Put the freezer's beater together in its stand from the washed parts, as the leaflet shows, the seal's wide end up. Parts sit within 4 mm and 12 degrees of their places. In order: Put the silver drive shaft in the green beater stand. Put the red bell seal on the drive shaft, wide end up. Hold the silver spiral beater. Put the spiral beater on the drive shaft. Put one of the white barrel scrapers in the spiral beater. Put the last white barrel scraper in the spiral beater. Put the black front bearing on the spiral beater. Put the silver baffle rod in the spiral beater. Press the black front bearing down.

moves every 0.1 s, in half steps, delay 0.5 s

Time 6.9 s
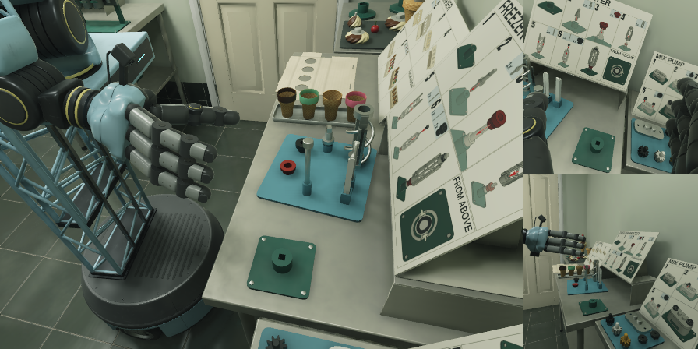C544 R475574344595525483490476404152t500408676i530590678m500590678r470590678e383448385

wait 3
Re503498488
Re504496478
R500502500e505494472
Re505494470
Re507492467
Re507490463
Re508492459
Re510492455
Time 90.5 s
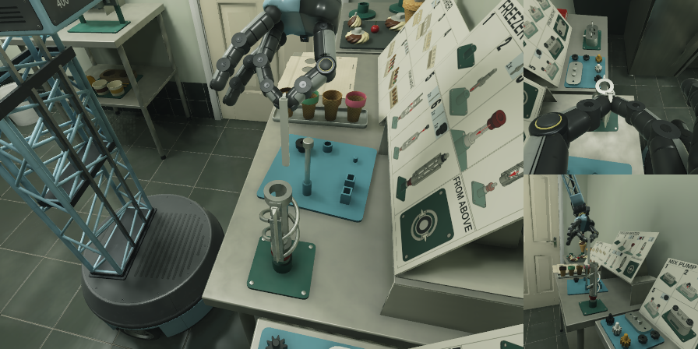C544 R502565356474559424404496529000t500488675i530594676m500508677r470595676e461424411

R493504467502498500500
R495502484
hold
hold
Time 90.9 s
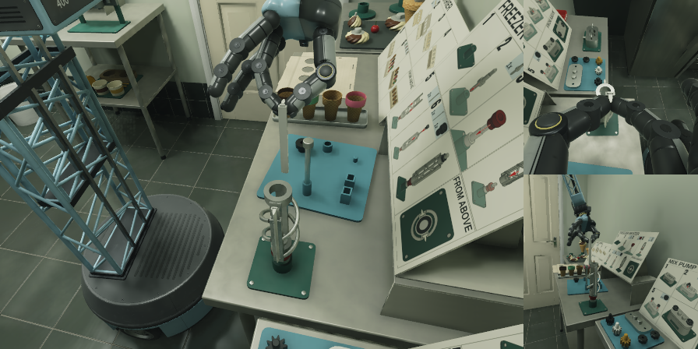C544 R501565350474559423404495529000t500488675i530594676m500508677r470595676e461425407

R500500500
hold
R500500498
R502502496
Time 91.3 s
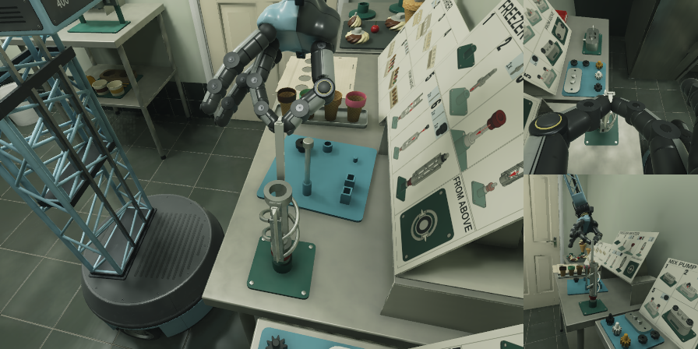C544 R500566344475559424404495528000t500488675i530594676m500508677r470595676e460425405

hold
R500504496
R500504498
R500506500
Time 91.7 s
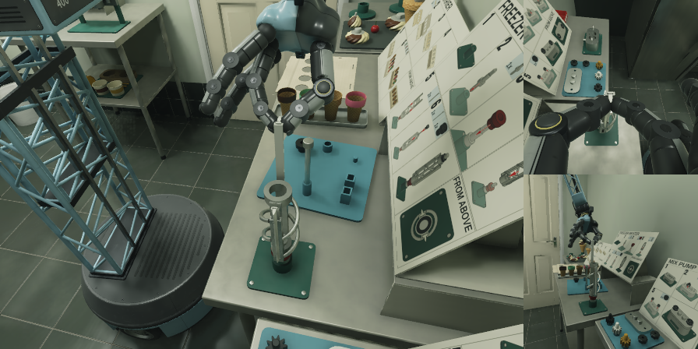C544 R500566344475559424404495528000t500488675i530594676m500508677r470595676e460425405

R500506502
R500506500
R500508500
R500500500
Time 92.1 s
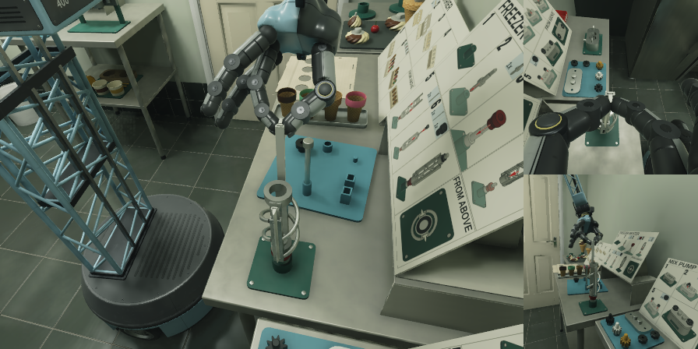C544 R500567343475559424404495528000t500488675i530594676m500508677r470595676e460425405

hold
hold
hold
hold
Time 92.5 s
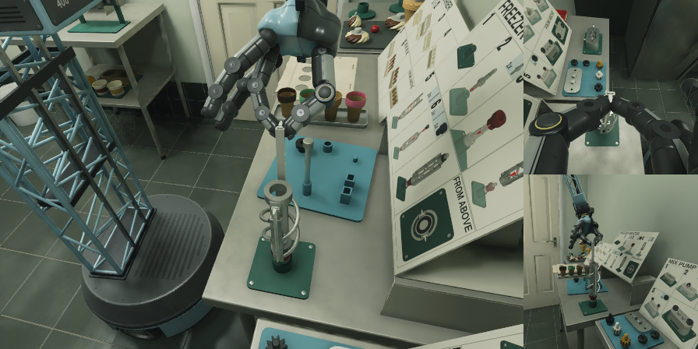C544 R500567343475559424404495528000t500488675i530594676m500508677r470595676e461426405

hold
hold
hold
R498496500
